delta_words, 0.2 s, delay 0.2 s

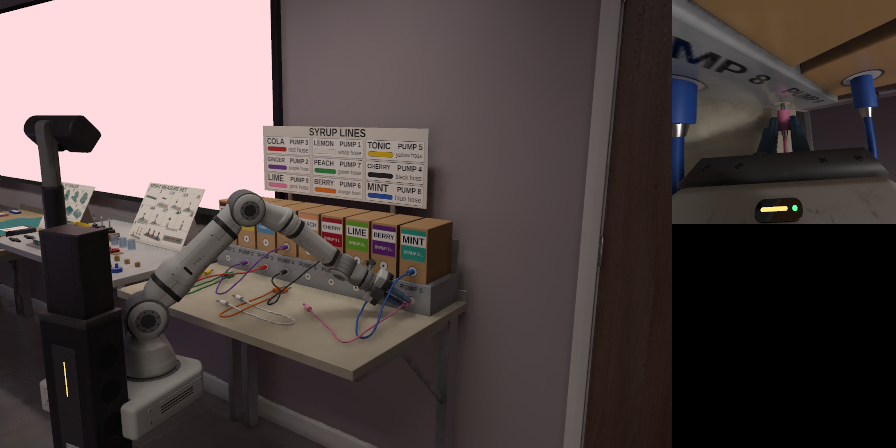R 216 596 1702, 86 51 -2, 47 -81 -36, 16. Base. Camera 639, 0 20 98, 100 0 0

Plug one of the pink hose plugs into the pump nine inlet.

R right 3 down 1 away 5 tipaway 0 close 16 B500500500
